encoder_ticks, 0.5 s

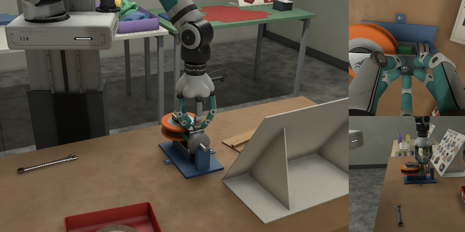R joints -53 47 92 0 40 81, 407 469 129, 1 0 -100, 89 -45 0, 24, tips 0 -20 146, 25 -1 148, 12 16 146, -12 16 146, -19 -6 146. Torso joints 861. Camera 1439 381 664, -89 3 -45, 3 100 1
1439,2579,3098,2046,2509,2965,24,0,-20,146,25,-1,148,12,16,146,-12,16,146,-19,-6,146,861

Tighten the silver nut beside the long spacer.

1437,2579,3102,2046,2507,2262,26,0,-21,147,16,-8,146,12,16,146,-12,17,147,-20,-6,146,861
